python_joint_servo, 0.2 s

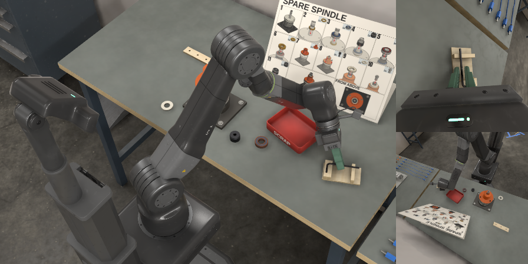R joints 19 46 91 -46 56 -110, 483 -337 28, -24 -55 -80, -78 -38 49, 12. Torso joints 421. Base. Camera -405 -671 1349, 43 45 -78, 64 -77 -9
arm.servo_j([0.337, 0.808, 1.585, -0.799, 0.977, -1.928])
arm.gripper.move(0.012)
torso.move(0.421)
base.move(0.000, 0.000, 0.000)

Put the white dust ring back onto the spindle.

arm.servo_j([0.318, 0.787, 1.577, -0.779, 1.005, -1.940])
arm.gripper.move(0.019)
